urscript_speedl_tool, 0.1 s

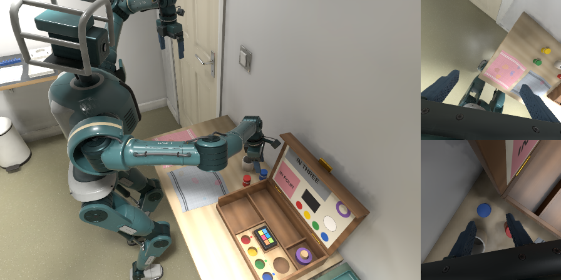R 204 844 726, 25 96 -9, -30 -1 -95, 54. L -161 533 1091, 1 100 0, 72 0 -70, 110. Base. Camera 944, 0 70 72, 100 0 0

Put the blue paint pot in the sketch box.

speedl(in_tool([0.006, -0.044, 0.061, 0.05, 0.01, -0.08]), a=5) # right
rq_move(129) # right
speedl(in_tool([0.000, 0.000, 0.000, 0.00, 0.00, 0.00]), a=5) # left
rq_move(0) # left
set_base([0.000, 0.000, 0.00])
